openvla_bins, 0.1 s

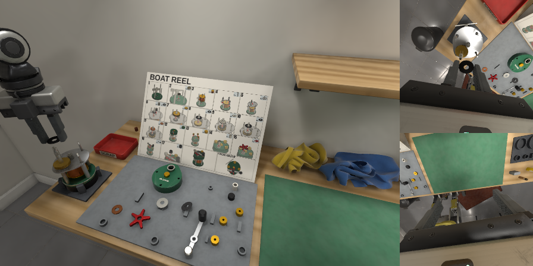R 396 4 198, 0 81 58, 97 13 -18, 110. L -361 9 479, 0 81 58, 98 -10 14, 31. Base. Head 13 36. Camera 481, 0 -81 -58

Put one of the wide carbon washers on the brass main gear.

128 128 128 128 128 128 255 125 134 132 128 126 127 65 128 128 128 128 128
